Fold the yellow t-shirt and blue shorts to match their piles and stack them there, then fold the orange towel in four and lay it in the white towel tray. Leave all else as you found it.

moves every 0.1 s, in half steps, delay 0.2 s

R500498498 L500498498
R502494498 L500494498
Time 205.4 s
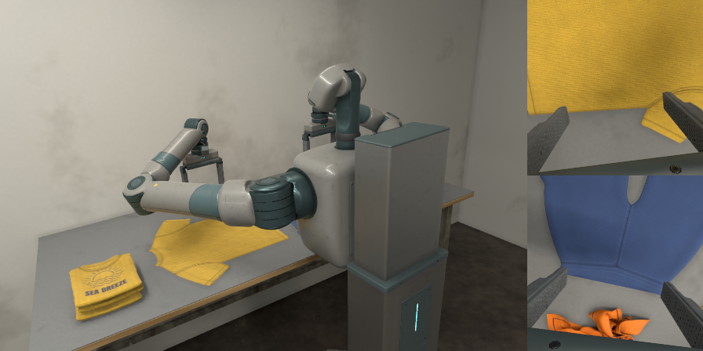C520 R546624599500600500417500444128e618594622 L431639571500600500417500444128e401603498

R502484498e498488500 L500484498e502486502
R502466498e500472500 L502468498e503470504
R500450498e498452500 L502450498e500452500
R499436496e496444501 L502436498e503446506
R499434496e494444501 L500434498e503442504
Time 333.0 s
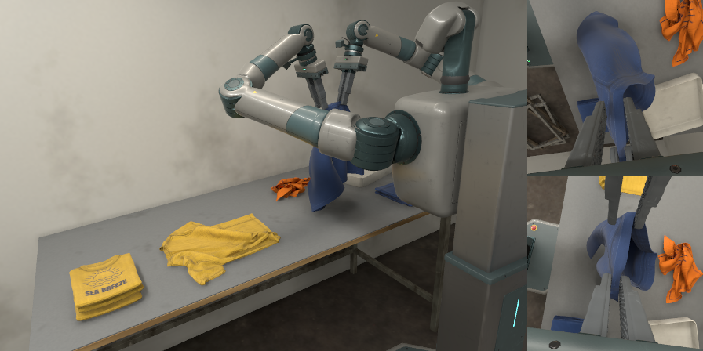C520 R566565597474595485450500586012e661534615 L546565587527595516450500587038e476539522

L481476480
L472484472502500498504
L464494461
L457498453501500496500
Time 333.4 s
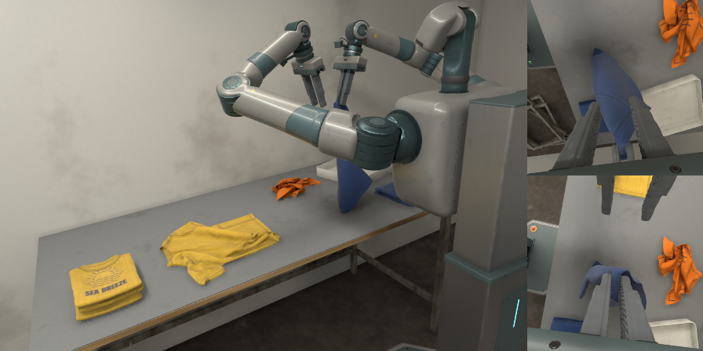C520 R566565597473595485450500587012e661534615 L543561585527595516450500587044e474538518

L452504448503500495500
L448510443503500494504
R502498498500502500500 L445518437503500494500
L443524435503500494500
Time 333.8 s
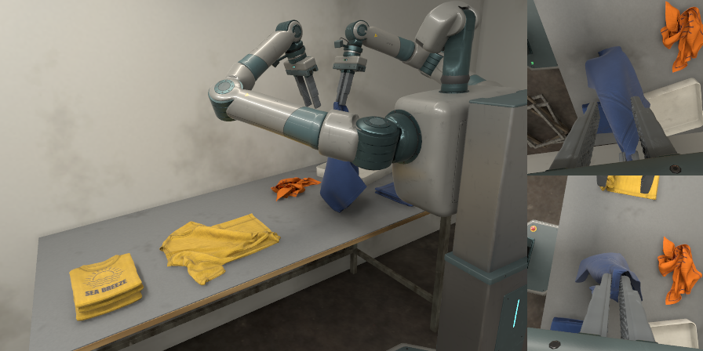C520 R565565597473595485450500587012e661534615 L536561577529594517450499587048e467541509

L443532435503500494500
L443538437503500494500
L447542441e466542412
L452544444501500496505e472538415
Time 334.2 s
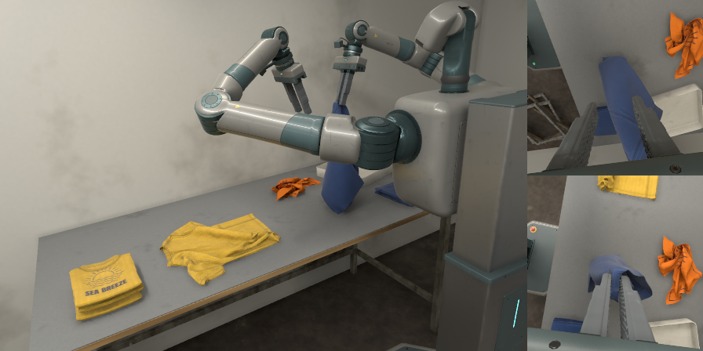C520 R565565597473595485451500587012e661534615 L526566567533592520450499587048e460549494

L459542451501500496500e477536420
L466538460501500496497
R504496499 L478524475
hold
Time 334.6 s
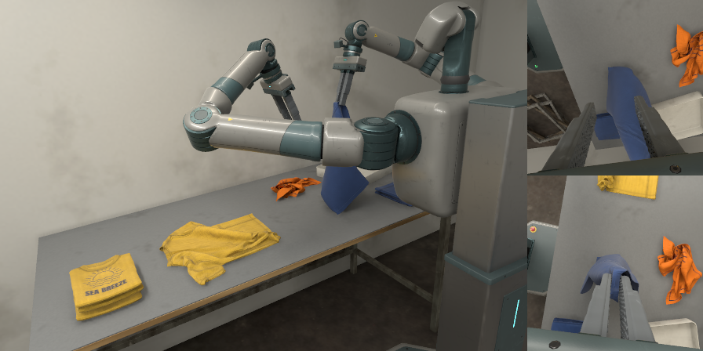C520 R565565597473595485451500587012e661534615 L517574558536591521450500587052e455555479

L499502496
hold
hold
hold
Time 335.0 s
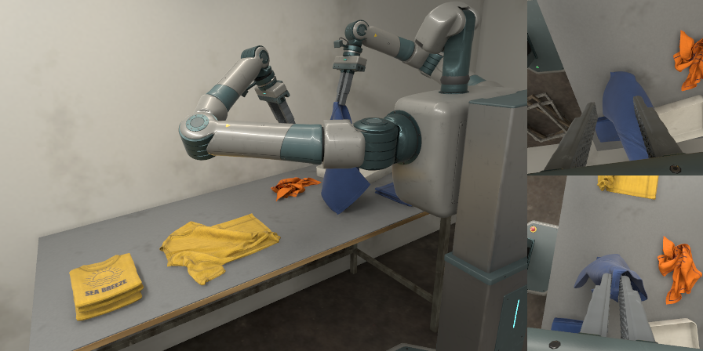C520 R565564597473595485451500587012e661534615 L515576556537591521450500587050e455556477

hold
hold
hold
hold
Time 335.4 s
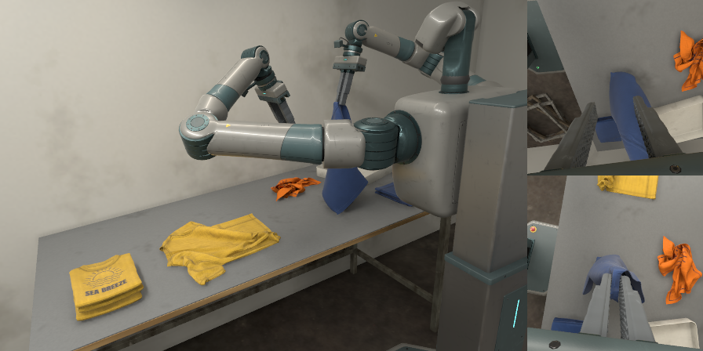C520 R565564597473595485451500587012e661534615 L515576556537591521450500587050e455556477

hold
R506498499 L506498499
R508498499 L506498501
hold
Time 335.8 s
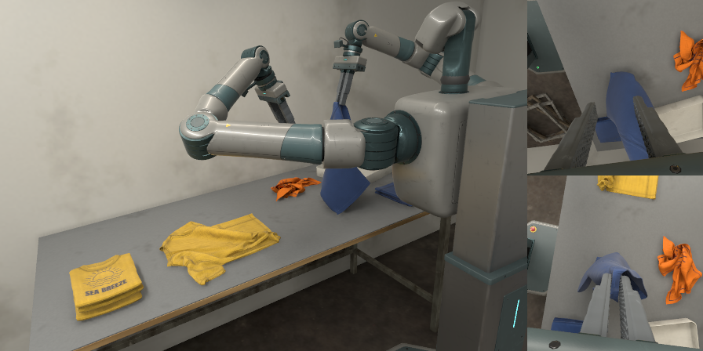C520 R565564597473595485451500587012e661534615 L515576556537591521450500587050e455556477

R506498499
hold
L504498497
hold
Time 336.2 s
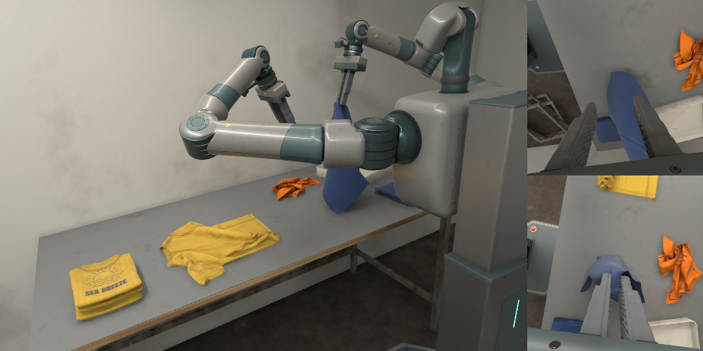C520 R566565597473595485451500587012e661534615 L515576556536591521450500587050e455556477

hold
hold
hold
hold
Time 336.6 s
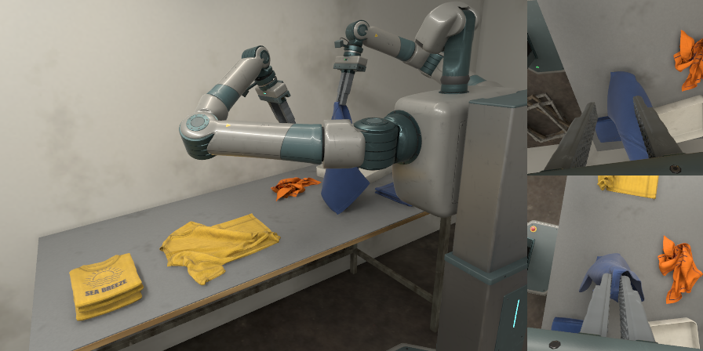C520 R566565597473595485451500587012e661534615 L516576556537591521450500587050e455556477

hold
hold
R504496499502494502500
R504496499502486502500
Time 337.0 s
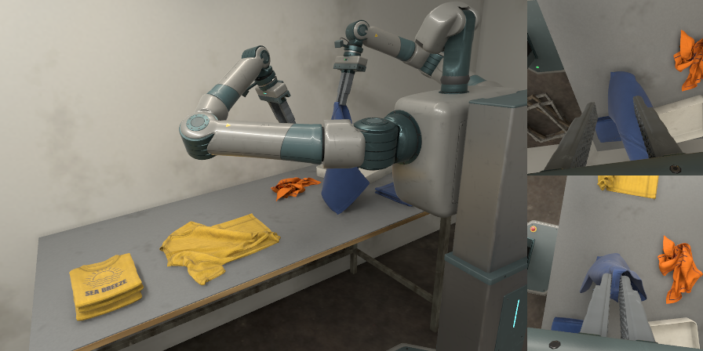C520 R566565597473595485451500587012e661534615 L516576556537591521450500587050e455556477

R504496497505480503500
R504496497505478503500
R504496497506476503500
R504496497506474503500
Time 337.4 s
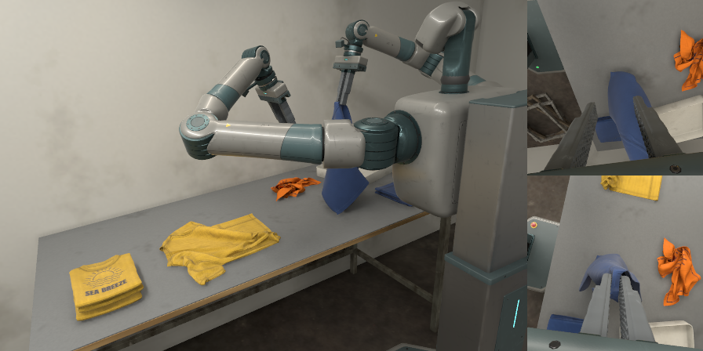C520 R566564597474595484444498583012e661535615 L516576556537591521450500587050e455556477

R504496497506472503500
R504496497506470503500
R504496497508468503500
R504496497508466503500
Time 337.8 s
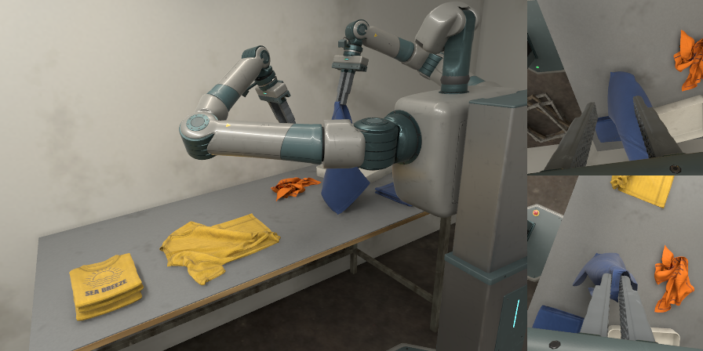C520 R566564597474595484432494573012e660536616 L516576556537591521450500587050e455556477

R503496495509466505500
R503496495509464505500
R506496497509462505500
R506496497511460505500
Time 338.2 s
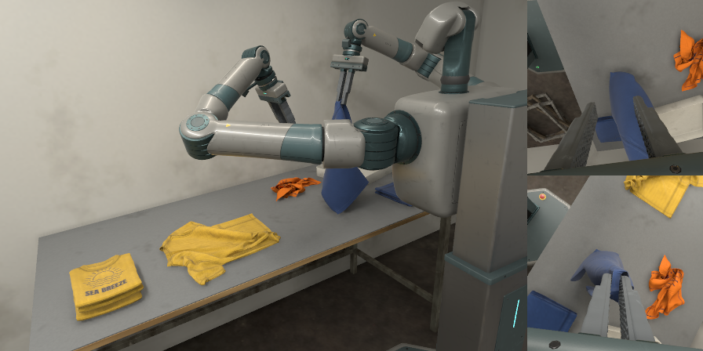C520 R566564597476596483419489558012e658537616 L515576556537591521450500587050e455556477

R504496497511460505500e490500499
R504496497511460505500e494488497
R504494497511458505500e503482495
R504494497511458505500
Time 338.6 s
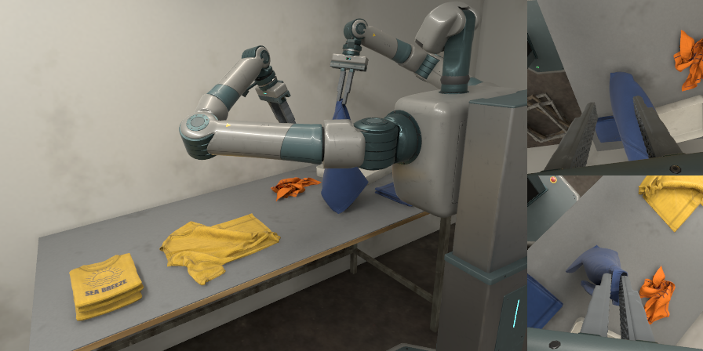C520 R566564597477596483408484537012e657537616 L516576556537591521450500587050e455556477

R506496497511456505500
R504496497511456505500e490502499
R504496497511456505500e495492497
R504496497511456505500e499482494
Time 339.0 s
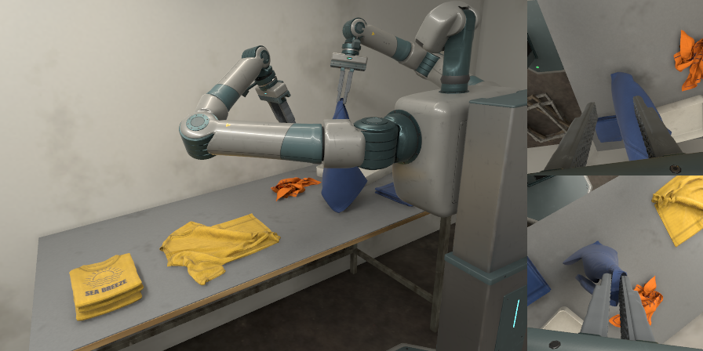C520 R566563597479596484403480512012e656536615 L516576556536591521450500587050e455556477

R503494495511456505500
R504494497509458505500
R504496497509458505500e492500499
R504496499511458505500e497490496
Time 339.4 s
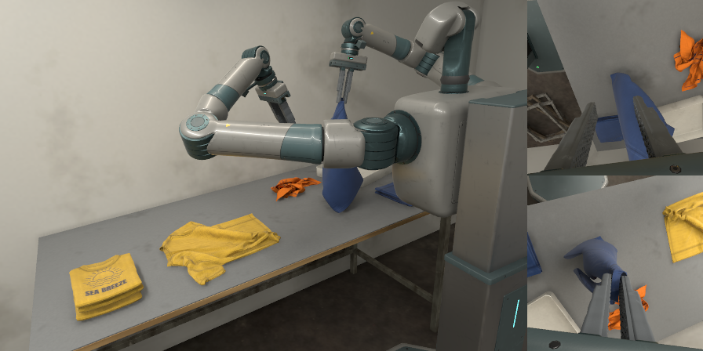C520 R566563596480597484404478486012e656533614 L516576556537591521450500587050e455556477

R504496497511458505500e501480494
R504494497511460505500
R503494495509460505500
R504496497509462505500
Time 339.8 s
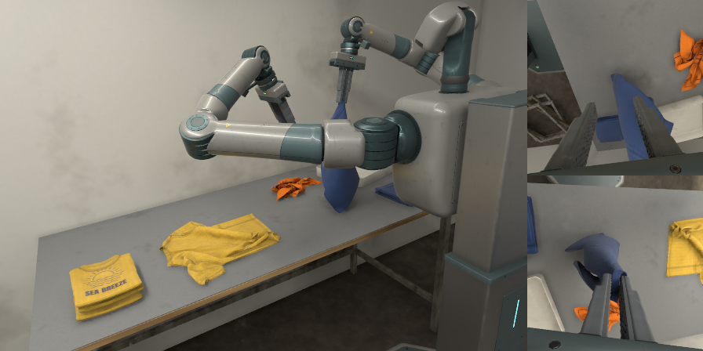C520 R566562596482597485411477461012e656531614 L515576556537591521450500587050e455556477

R504496497509464505500
R504496497509464505500e494504501
R504496497509466505500e497488496
R504496497508468503500e505480493
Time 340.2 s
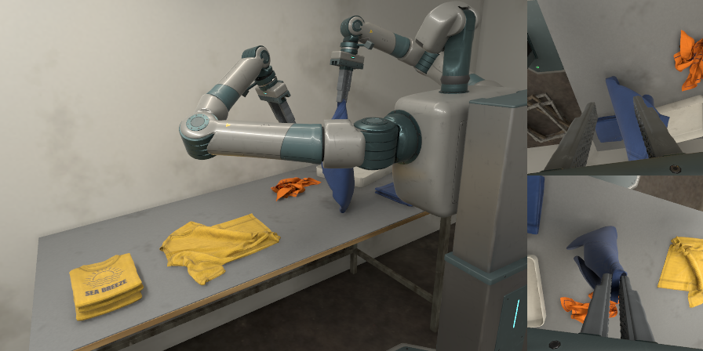C520 R566562596482597486422477442011e655532614 L515576556537591521450500587050e455556477

R504494497508470503500
R504496497506472503500
R504496497506474503500
R504496499505476503500
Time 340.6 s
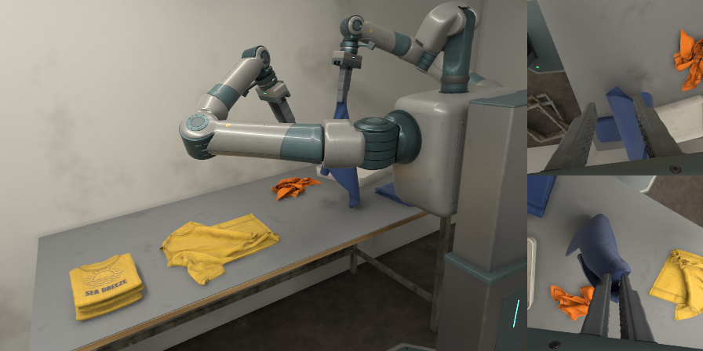C520 R566562596483598488435479427011e656529613 L516576556537591521450500587050e455556477

R504496499505478503500
R504496497505480503500
R504496497504486501500
hold
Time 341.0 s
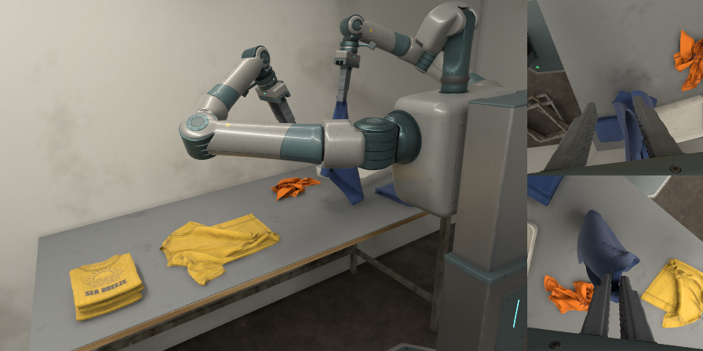C520 R566561596483598488446480418011e655530613 L515576556537591521450500587050e455556477

hold
hold
hold
hold
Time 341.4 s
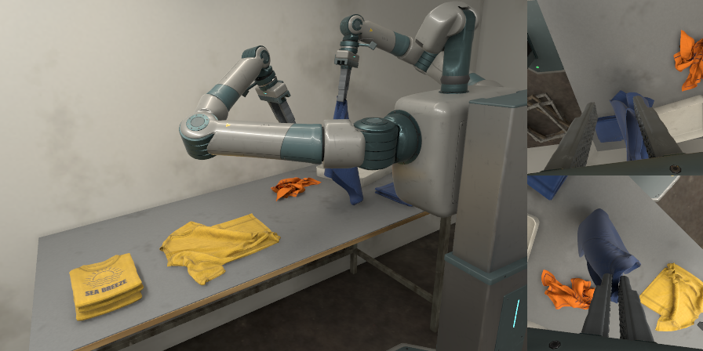C520 R566561596483598489450482415010e655530613 L515576556537591521450500587050e455556477

hold
hold
hold
hold
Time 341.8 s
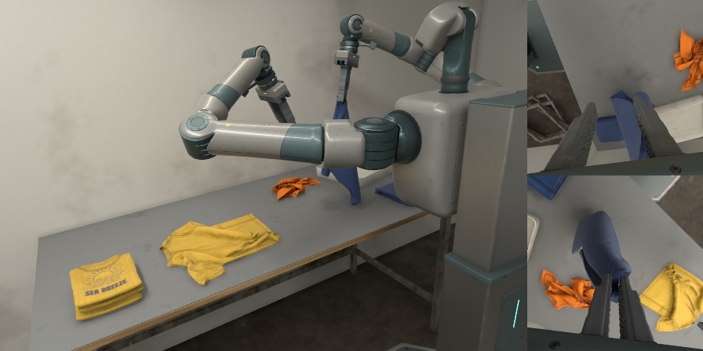C520 R566561596483598489450482415010e655530613 L516576556537591521450500587050e455556477

hold
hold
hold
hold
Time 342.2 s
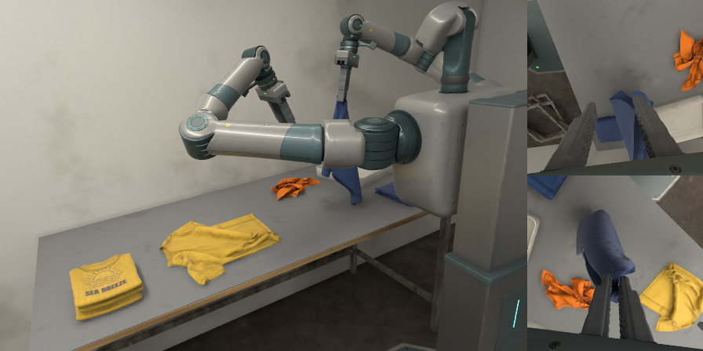C520 R566561596483598489450482415010e655530613 L516576556537591521450500587050e455556477

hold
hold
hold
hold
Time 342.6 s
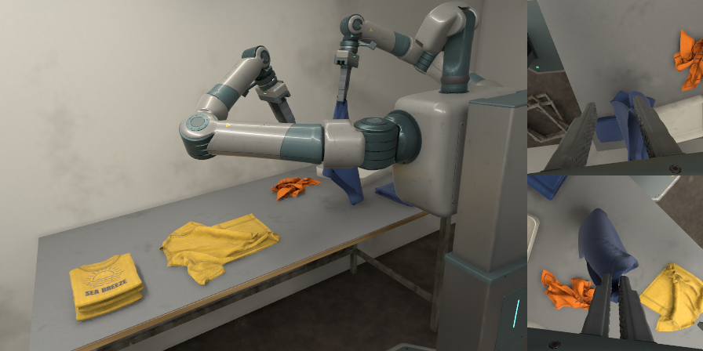C520 R566561596483598489450482415010e655530613 L516576556537591521450500587050e455556477

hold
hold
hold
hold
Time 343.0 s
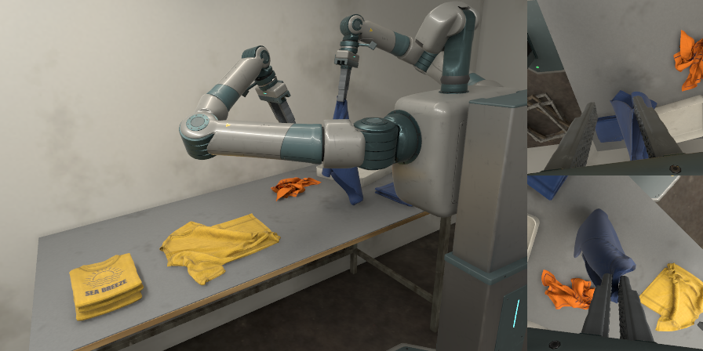C520 R566561596483598489450482415010e655530613 L516576556537591521450500587050e455556477

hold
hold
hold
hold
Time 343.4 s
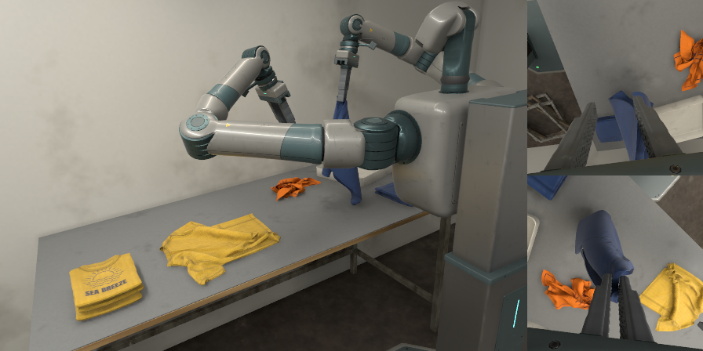C520 R566561596483598489450482415010e655530613 L516576556537591521450500587050e455556477

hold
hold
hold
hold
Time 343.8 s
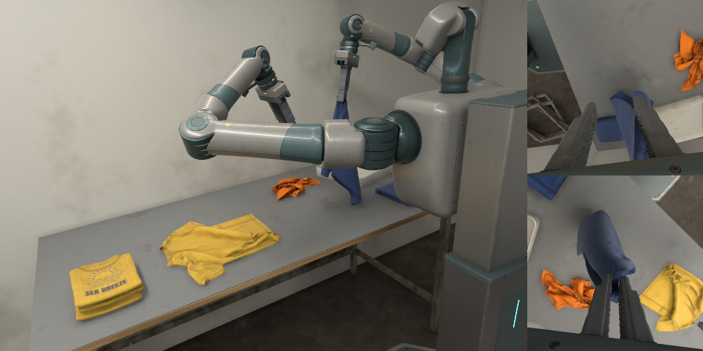C520 R566561596483598489450482415010e655530613 L516576556537591521450500587050e455556477

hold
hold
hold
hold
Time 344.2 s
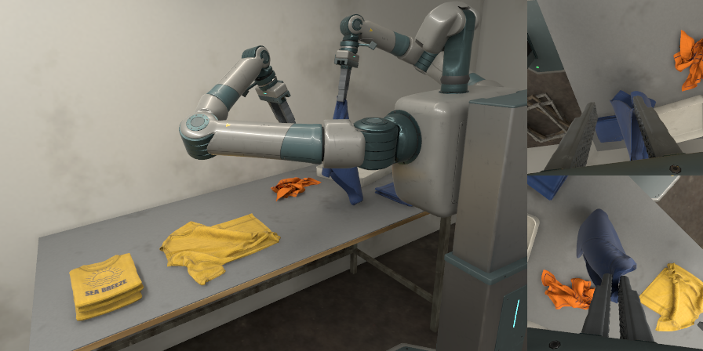C520 R566561596483598489450482415010e655530613 L516576556537591521450500587050e455556477

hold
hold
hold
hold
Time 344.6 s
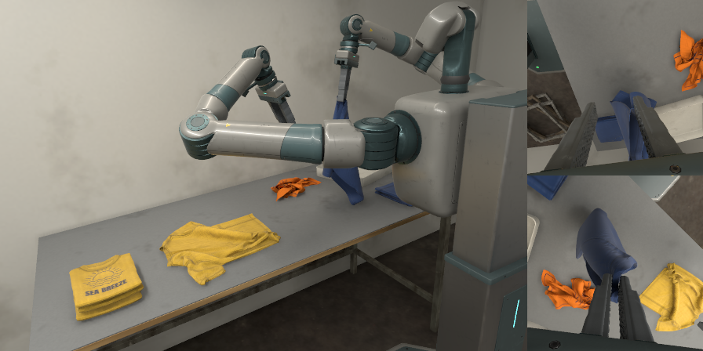C520 R566561596483598489450482415010e655530613 L516576556537591521450500587050e455556477

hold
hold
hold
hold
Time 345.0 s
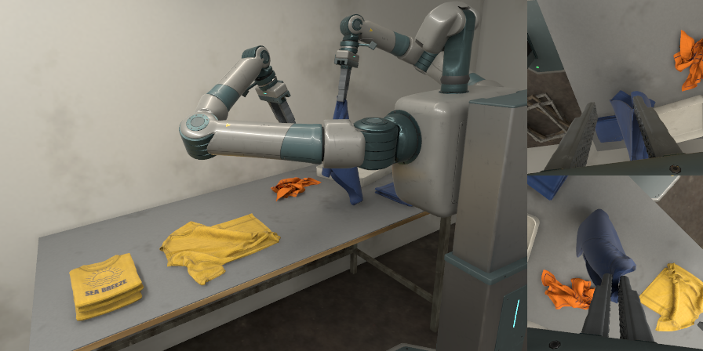C520 R566561596483598489450482415010e655530613 L516576556537591521450500587050e455556477

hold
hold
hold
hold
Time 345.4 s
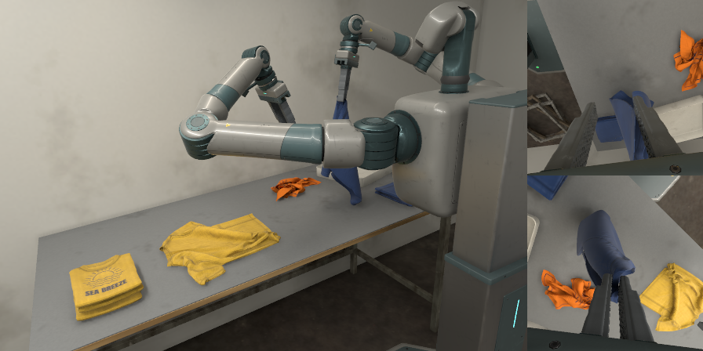C520 R566561596483598489450482415010e655530613 L516576556537591521450500587050e455556477

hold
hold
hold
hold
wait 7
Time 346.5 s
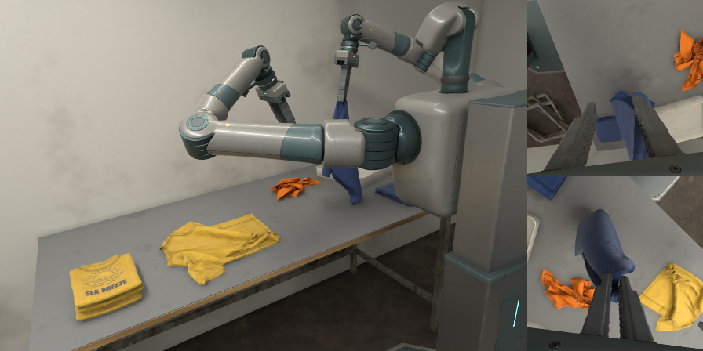C520 R566561596483598489450482415010e655530613 L516576556537591521450500587050e455556477

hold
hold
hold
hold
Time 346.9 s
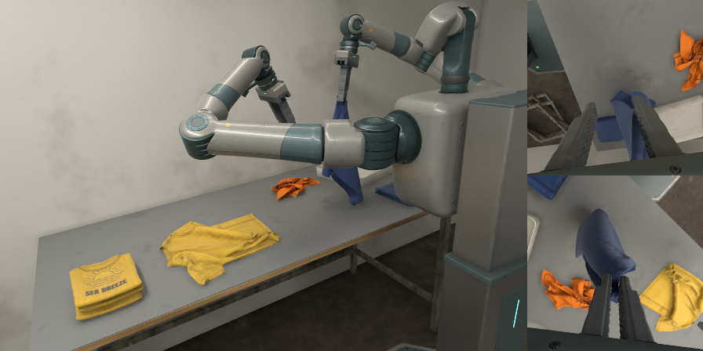C520 R566561596483598489450482415010e655530613 L516576556537591521450500587050e455556477

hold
L509504505501502496503
L516510512503502494506
L521516519505504489500
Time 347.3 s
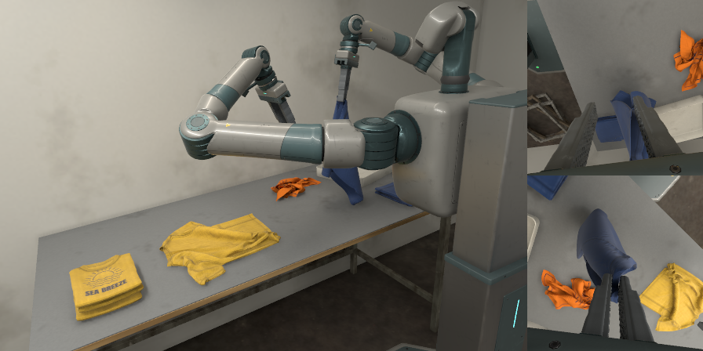C520 R566561596483598489450482415010e655530613 L516576556537591521450500587050e455556477

L523520523506504487503
L528524526508504485500
L530528528510504483500
L532530530509504481500
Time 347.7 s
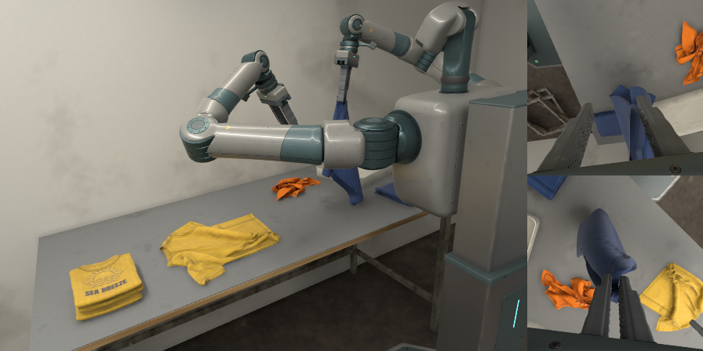C520 R566561596483598489450482415010e655530613 L518579559543588523452501588059e455560478

L535532532511506478505
L535534534511506478500
L537536535511506478503
L537536537511506478500
